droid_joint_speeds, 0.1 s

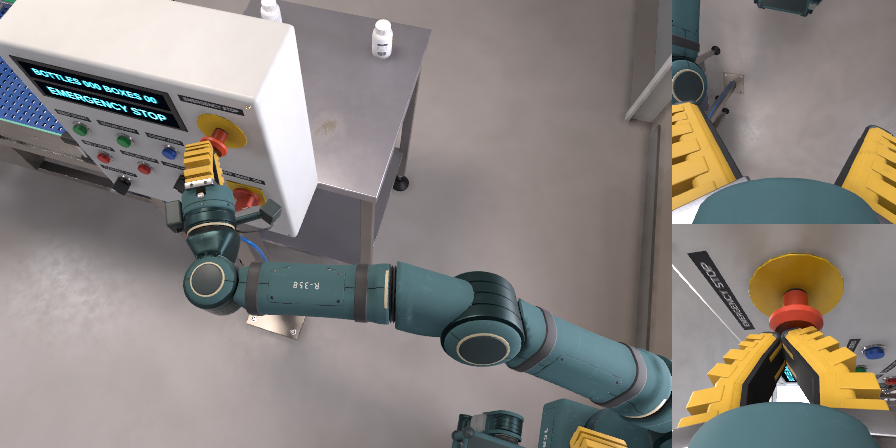R joints -8 61 5 37 -121 75 4, 819 -287 1340, 48 -87 10, 3 -10 -99, 0. L joints -52 10 0 71 -14 115 48, 321 22 1492, 0 0 -100, 0 100 0, 87. Torso joints 158. Camera 487 22 1917, 18 -40 -90, -95 -31 -5

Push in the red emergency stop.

[0.04, -0.02, -0.01, 0.02, 0.00, -0.04, 0.02, 1.00, -0.01, 0.03, 0.01, -0.03, 0.00, 0.01, 0.02, 0.00, 0.000]
